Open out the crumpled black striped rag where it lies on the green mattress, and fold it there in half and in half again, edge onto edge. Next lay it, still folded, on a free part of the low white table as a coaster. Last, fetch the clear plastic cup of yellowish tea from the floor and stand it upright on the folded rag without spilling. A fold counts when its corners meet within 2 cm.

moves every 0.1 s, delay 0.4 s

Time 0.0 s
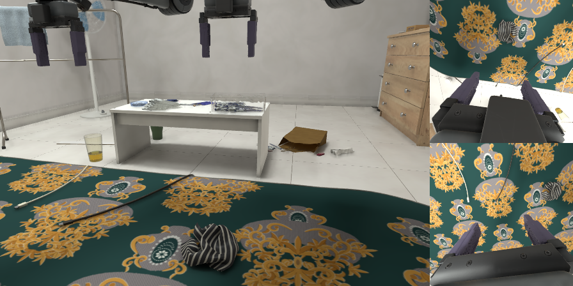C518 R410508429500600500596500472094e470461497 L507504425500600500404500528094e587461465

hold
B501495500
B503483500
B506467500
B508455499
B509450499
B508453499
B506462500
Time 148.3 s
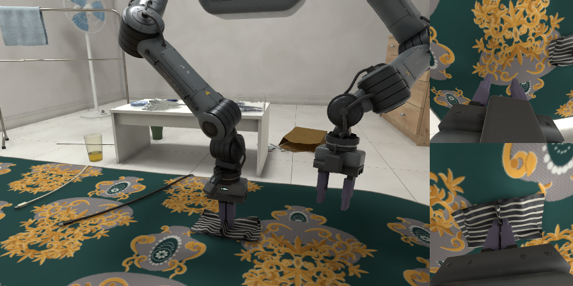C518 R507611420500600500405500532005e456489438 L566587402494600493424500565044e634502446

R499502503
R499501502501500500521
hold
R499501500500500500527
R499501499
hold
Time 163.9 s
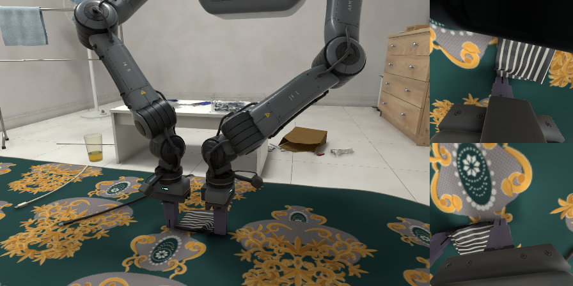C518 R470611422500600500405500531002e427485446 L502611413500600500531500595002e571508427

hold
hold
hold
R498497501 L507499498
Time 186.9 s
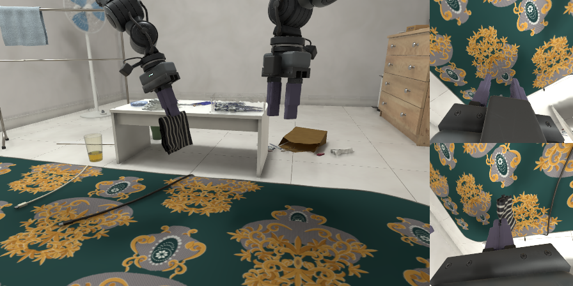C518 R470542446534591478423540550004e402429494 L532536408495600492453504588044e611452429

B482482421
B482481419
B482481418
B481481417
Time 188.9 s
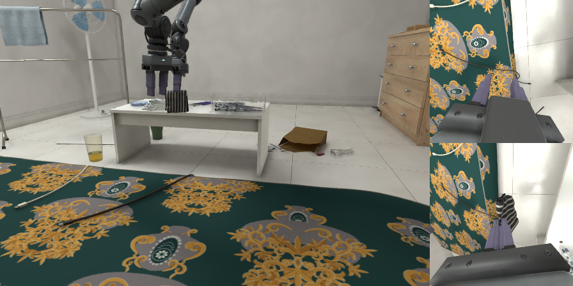C518 R460542580494591460514540590004e475429662 L450536507491600501561504579044e501452444

B496494477
B497496484
B498498491
hold
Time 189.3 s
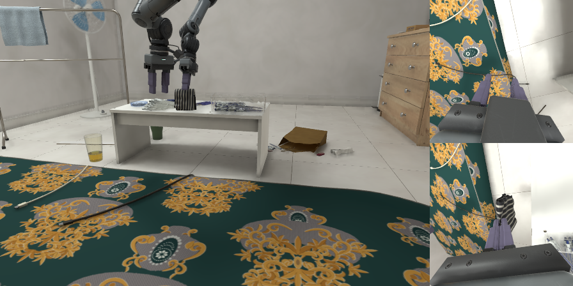C518 R468542593489591461525540588004e494429673 L449536522491600502570504571044e492452453

hold
hold
hold
hold
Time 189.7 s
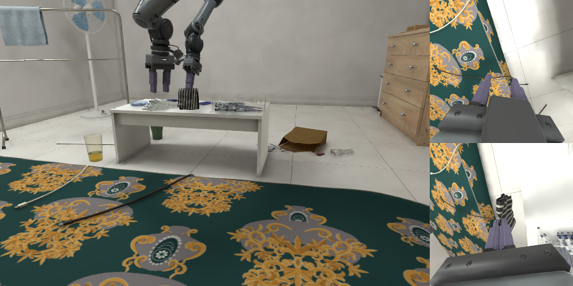C518 R470542597487591462529540587004e502429676 L449536527491600503573504568044e488452457

hold
hold
hold
hold
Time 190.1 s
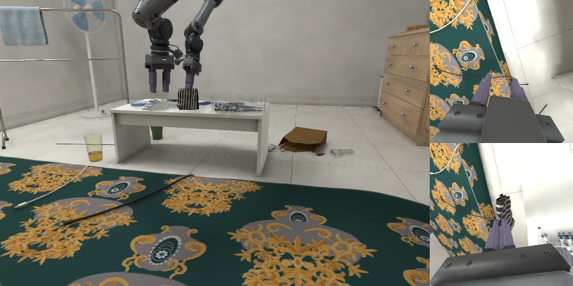C518 R470542596487591462529540587004e502429676 L449536526491600503573504568044e488451457

hold
hold
hold
hold
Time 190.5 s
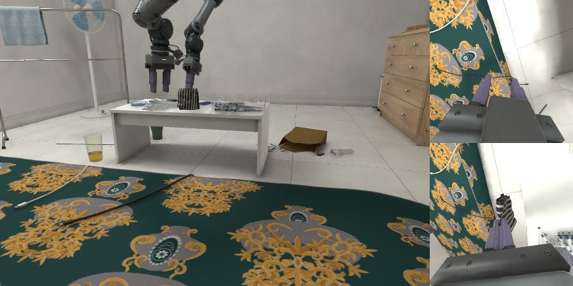C518 R470542596487591462529540587004e502429676 L449536526491600503573504568044e488451457

hold
hold
hold
hold
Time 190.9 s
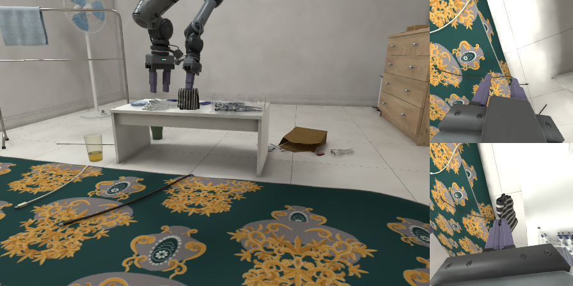C518 R470542596487591462529540587004e502429676 L449536526491600503573504568044e488451457

hold
hold
hold
hold
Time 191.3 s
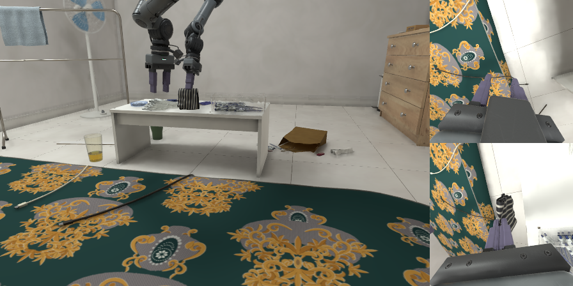C518 R470542596487591462529540587004e502429676 L449536526491600503573504568044e488451457

hold
hold
hold
hold
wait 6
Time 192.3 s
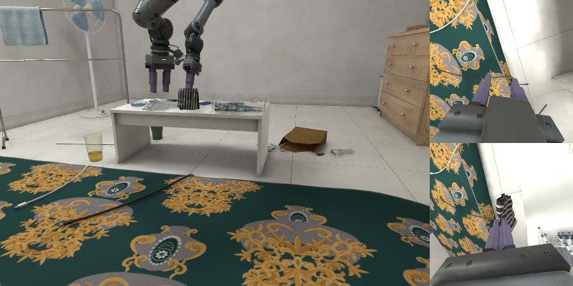C518 R470542596487591462529540587004e502429676 L449536526491600503573504568044e488451457

hold
hold
hold
hold
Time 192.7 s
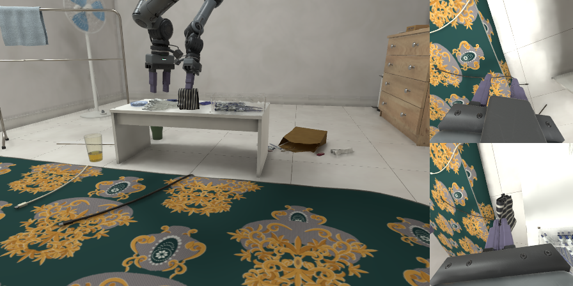C518 R470542596487591462529540587004e502429676 L449536526491600503573504568044e488451457

hold
hold
hold
hold
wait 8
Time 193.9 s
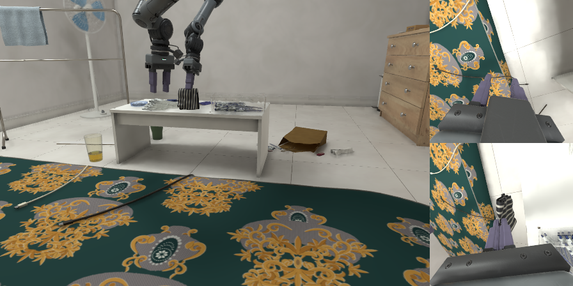C518 R470542596487591462529540587004e502429676 L449536526491600503573504568044e488451457

hold
hold
hold
hold
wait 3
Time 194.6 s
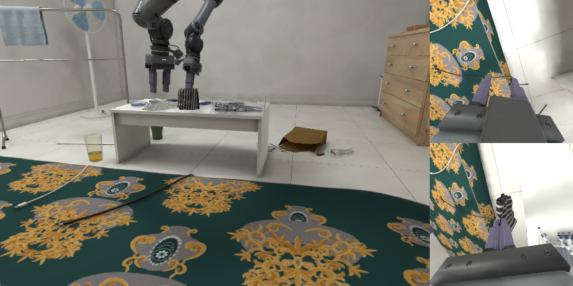C518 R470542596487591462529540587004e502429676 L449536526491600503573504568044e488451457

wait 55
R499510499500499500500
R497522499500498500500
R497531499500498500500
R496534502500498500500
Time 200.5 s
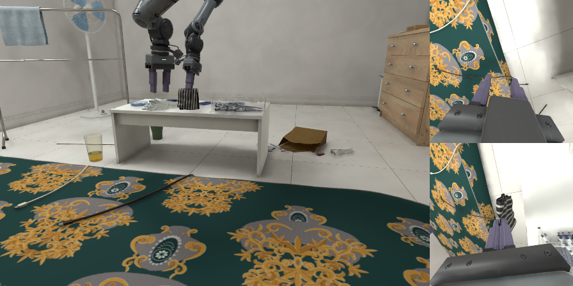C518 R470542596487591462529540587004e502429676 L449536526491600503573504568044e488451457

R500527514498498501500
R503516527495499502500
R506509535494500502500
R508507536494500502500
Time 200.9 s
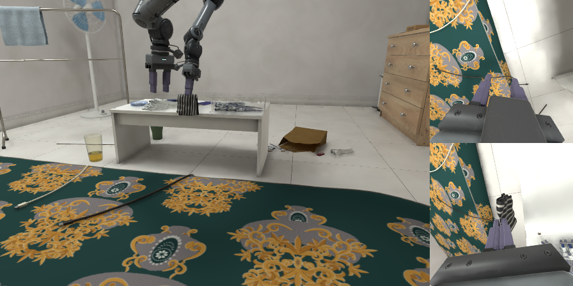C518 R469550596488591461527540587004e501434672 L449536526491600503573504568044e488452457

R507507532494500502500
R507508527493500502500
R507509526493500502500
R508509527494500502500
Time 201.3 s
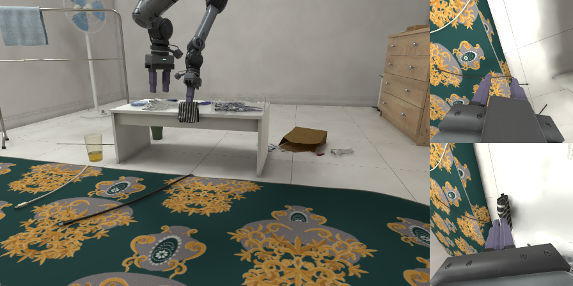C518 R470559606487589456525546585004e506437673 L449536526491600503573504568044e488451457

R507508525495500501500
R506507521496500501500
R504507517
R504506514499500500516
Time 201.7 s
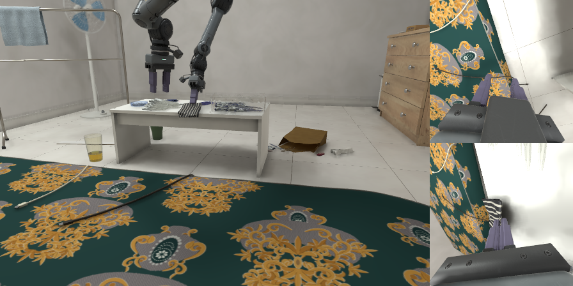C518 R473562619485584447523555580004e513437678 L449536526491600503573504568044e488451457

R502503508
R501500503
R500499501
R500498501
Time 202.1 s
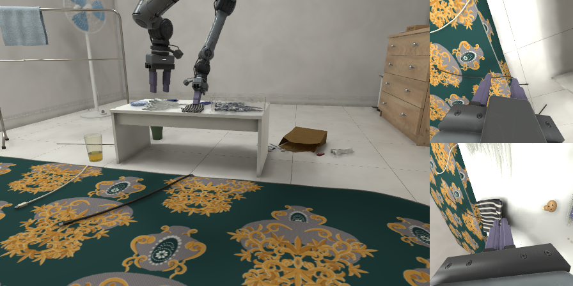C518 R476566628484580443522560577004e517439679 L449536526491600503573504568044e488451457

R502492505e500491508
R503485510500500500510e501485514
R502481513503500500500
R502480510506500498500
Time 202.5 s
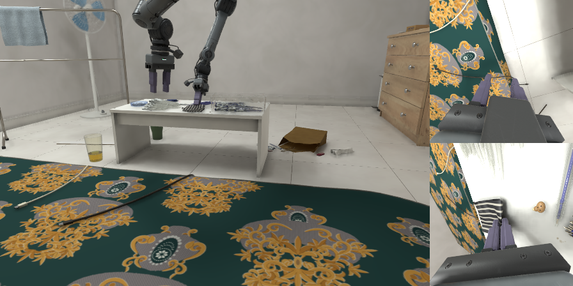C518 R477566631484580442522560577014e518439679 L449536526491600503573504568044e488451457

R500481502510500497500
R498484496513500496500
R498486494514500496500
R498486495513500496500
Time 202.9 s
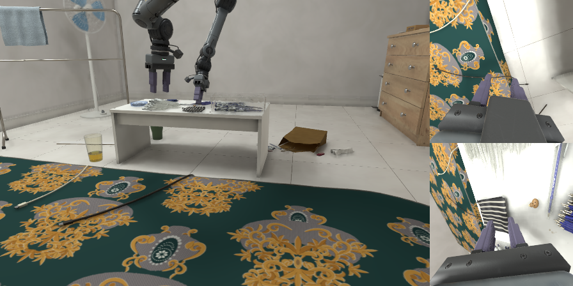C518 R478561634484581444522559578030e519434684 L449536526491600503573504568044e488452457

R499489497510500496500e494494500
R499492499507500498500e498498500
R500496500504500499500e499499500
R500499500e499500499
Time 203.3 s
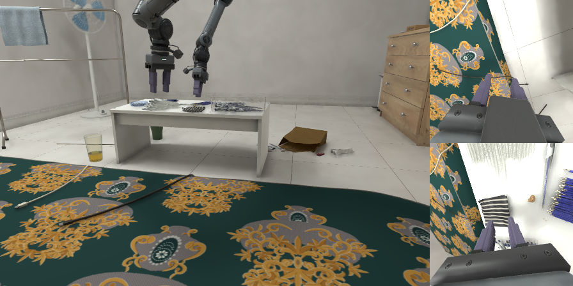C518 R478553634488591459525543587030e516425688 L449536526491600503573504568044e488452457

Re500501499
hold
R499500500500501500526
R498501498501508498500
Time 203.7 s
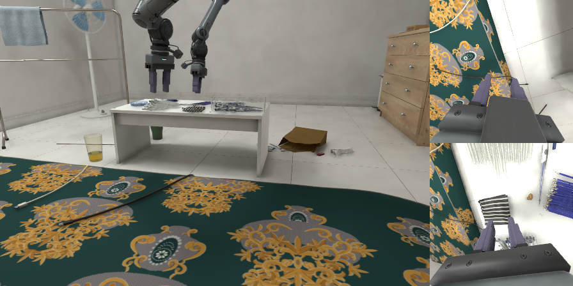C518 R477549633491595470526531591030e514423689 L449536526491600503573504568044e488452457

R497503495502516497500
R496504491502523496500
R496505490503529494500
R496505490503532494500
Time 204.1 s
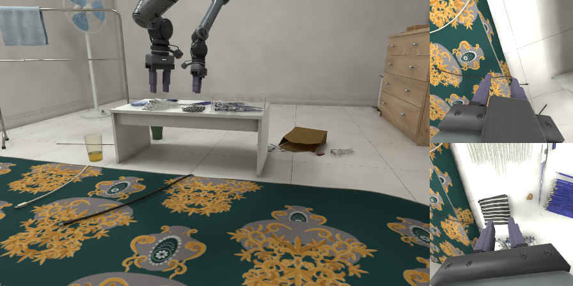C518 R477550633491595470527531591030e514424688 L449536526491600503573504568044e488451457

R496505491503533494500
R496504492503532494500
R496504491503532494500e495513488
R497505491503532494500
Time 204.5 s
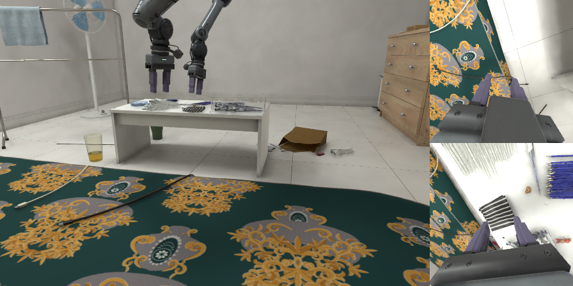C518 R475551630489597477558525578056e515428686 L449536526491600503573504568044e488451457

R496504491503532494500
R497504491503533493500
R497505490503533493500
R497505490503531494500
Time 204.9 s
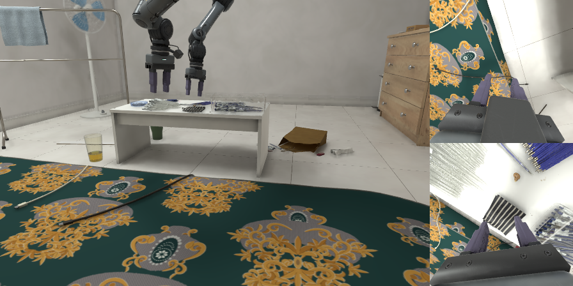C518 R474553626489598487590516541056e514434682 L449536526491600503573504568044e488452457

R497506490503529495500
R498513491503521496500
R499521492502511497500
R499522494500505499500
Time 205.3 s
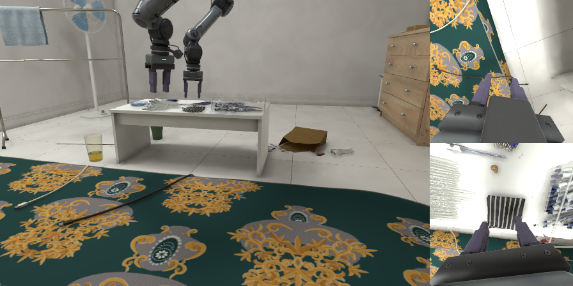C518 R472555622494600496600505493056e513441674 L449536526491600503573504568044e488452457

R499519495500501500500
R500515497e495504488
R500511497
R499506498
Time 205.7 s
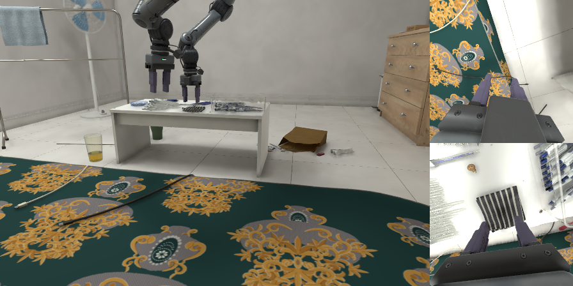C518 R471561618500600500593500462056e511448665 L449536526491600503573504568044e488452457

hold
hold
hold
hold
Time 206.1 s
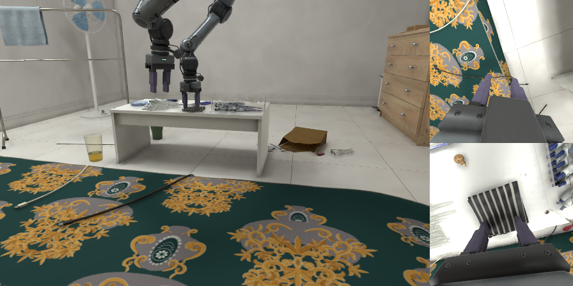C518 R471568616500600501592500461056e510450660 L449536526491600503573504568044e488452457

hold
R500501500
R500502500
R500503500
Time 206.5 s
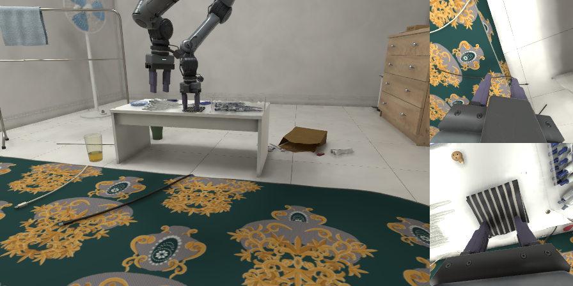C518 R471569616500600500592500461056e510450659 L449536526491600503573504568044e488452457

R500503500
R502503499500499500500
R503503498500497500500
R504503497500496500500
R504502496500496500500
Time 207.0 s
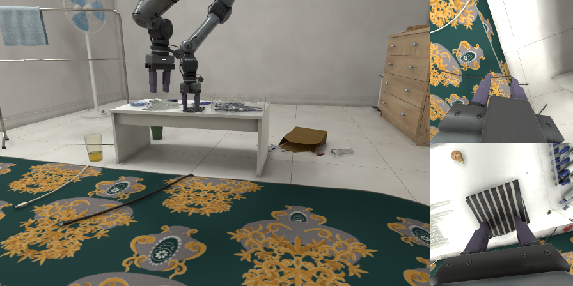C518 R471569616500600500592500461056e510450659 L449536526491600503573504568044e488452457

R505503496500496500500
R505503497500496499500
hold
R502503499500499500500
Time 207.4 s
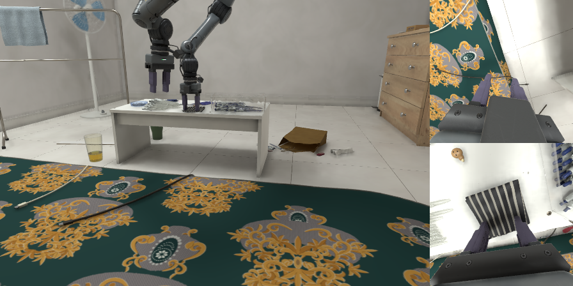C518 R471569616500600500593500464056e510450658 L449536527491600503573504568044e488452457

hold
hold
R501493499
R502486499
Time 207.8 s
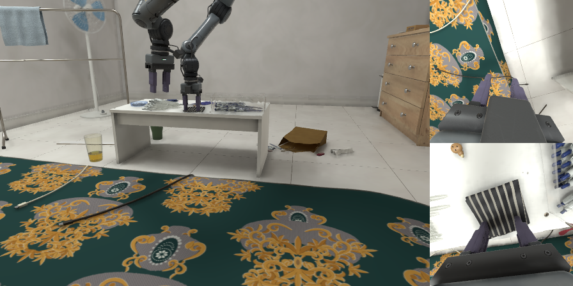C518 R472569615500600500595500469056e510450658 L449536526491600503573504568044e488452457

R501482500
R500480501
R499482501
R500487500
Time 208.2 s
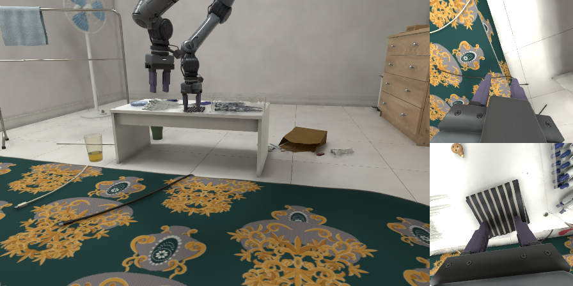C518 R472568614500600500595500469056e510450659 L449536526491600503573504568044e488452457

R500493500
hold
hold
hold
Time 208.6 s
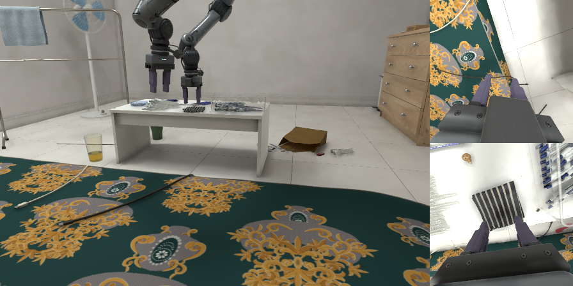C518 R473560615500600500595500469056e510447664 L449536526491600503573504568044e488452457

R500489499
R500479499
R500485500e509502505
R500496501e519513498
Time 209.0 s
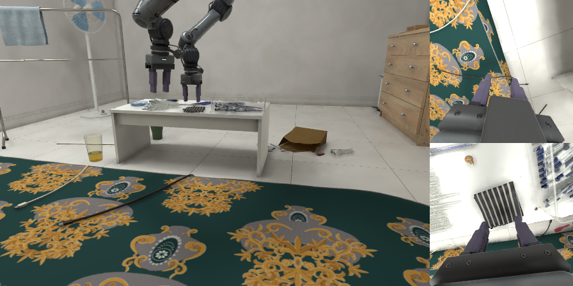C518 R473558615500600500595500469056e510447665 L449536526491600503573504568044e488452457

Re524518494
Re524518492
Re524518490
Re524517488
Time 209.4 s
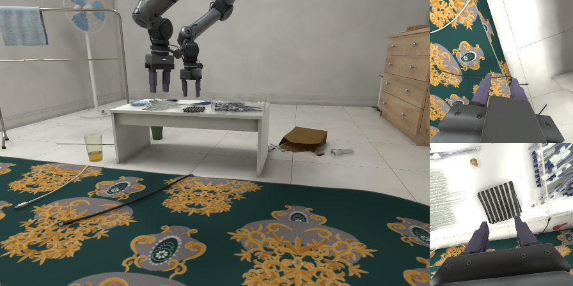C518 R472552614500600500595500469056e512446667 L449536527491600503573504568044e488451457

Re524516487
R500500500e523515486
Re523515484
Re523514482
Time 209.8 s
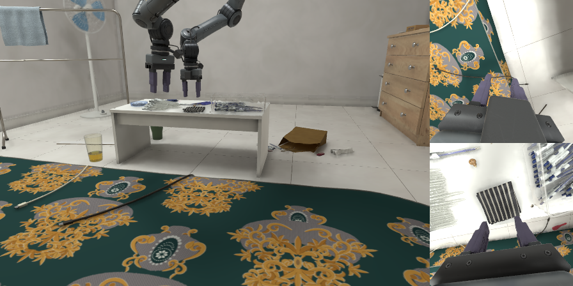C518 R473553614500600500595500469056e523454664 L449536526491600503573504568044e488452457

Re522512482
Re521511481
Re520510480
R500500500e519509480
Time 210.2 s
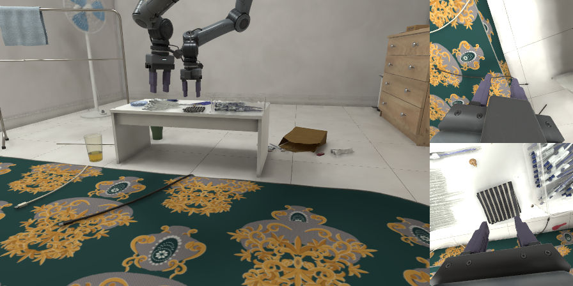C518 R473553614500600500595500469056e533461657 L449536526491600503573504568044e488452457

Re518508480
Re517506481
Re516505482
Re515504483
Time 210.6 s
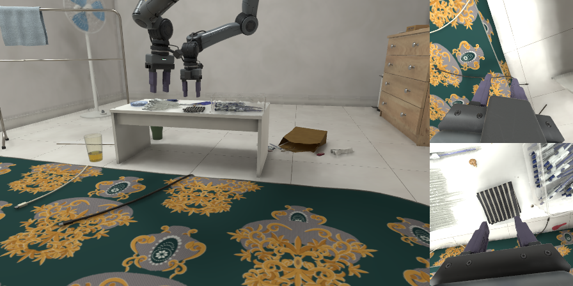C518 R472553614500600500595500469056e542466649 L449536526491600503573504568044e488451457

Re513503484
Re512502485
Re510502486
Re509501486
